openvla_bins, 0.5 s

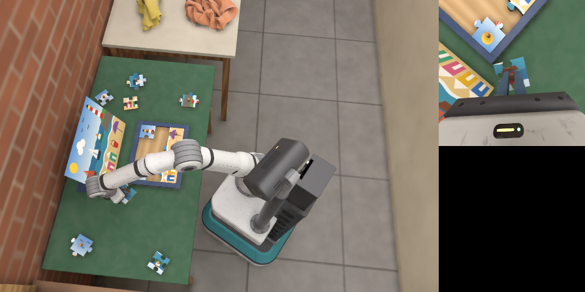R -409 197 1501, 19 21 96, 67 68 -29, 10. Base. Camera 1560, 1 -39 -92

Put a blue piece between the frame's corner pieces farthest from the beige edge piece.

162 95 144 126 157 195 0 128 128 128
